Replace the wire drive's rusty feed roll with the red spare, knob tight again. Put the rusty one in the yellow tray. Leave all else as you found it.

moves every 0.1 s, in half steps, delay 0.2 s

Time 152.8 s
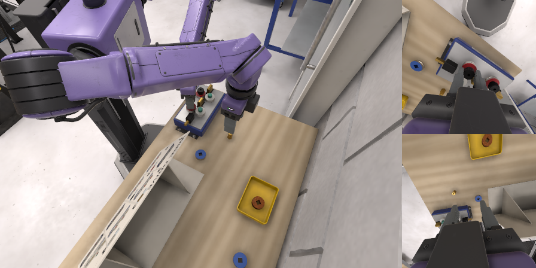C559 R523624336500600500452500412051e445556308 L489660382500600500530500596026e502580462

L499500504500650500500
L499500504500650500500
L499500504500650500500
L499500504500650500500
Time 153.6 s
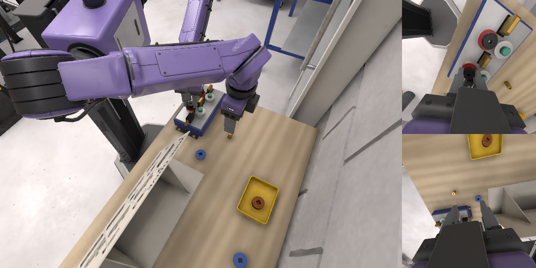C559 R523624336500600500452500412051e445556308 L489660382500600500592500461026e501579461

L501500504500650500500e495488496
L501500504500650500500
L501500503500650500500
L503500503500650500500
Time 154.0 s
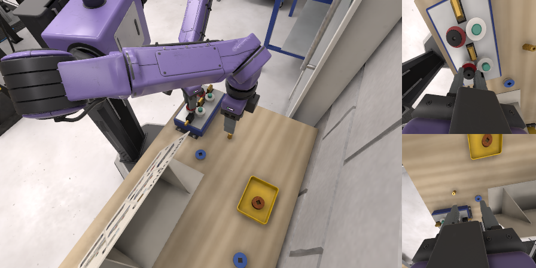C559 R523624336500600500452500412051e445556308 L489660382500600500533500406026e500577461

L501500503500650500500
L501500503500648500500
L501500503500640500500
L502500501500602500500
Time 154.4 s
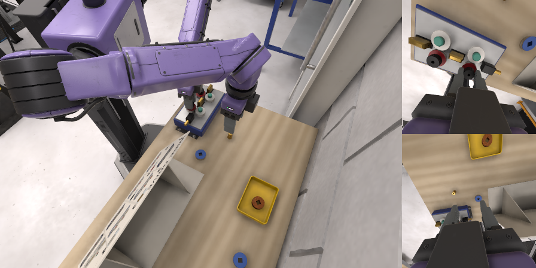C559 R523624336500600500452500412051e445556308 L489661383500600500452500412026e500577461

hold
L502500501500522500500
hold
hold
